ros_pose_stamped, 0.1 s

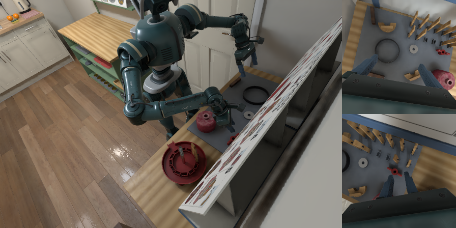R 569 -145 1014, 36 22 -91, 53 -85 0, 29. L 462 200 1064, 42 -1 -91, -3 -100 0, 110. Base. Camera 758 -596 1701, -52 38 -76, 73 67 -16
right_pose: {position: {x: 0.5687, y: -0.1449, z: 1.0144}, orientation: {x: -0.940, y: -0.267, z: -0.207, w: 0.058}}
right_gripper: {position: 0.0294}
left_pose: {position: {x: 0.4621, y: 0.1997, z: 1.0638}, orientation: {x: 0.976, y: -0.016, z: 0.216, w: 0.003}}
left_gripper: {position: 0.1100}
base: {forward: 0.0000, left: 0.0000, turn_left: 0.000}

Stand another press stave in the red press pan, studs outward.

right_pose: {position: {x: 0.5774, y: -0.1303, z: 1.0115}, orientation: {x: -0.958, y: -0.188, z: -0.211, w: 0.041}}
left_pose: {position: {x: 0.4619, y: 0.1997, z: 1.0635}, orientation: {x: 0.976, y: -0.016, z: 0.216, w: 0.004}}
base: {forward: 0.0000, left: 0.0001, turn_left: 0.000}
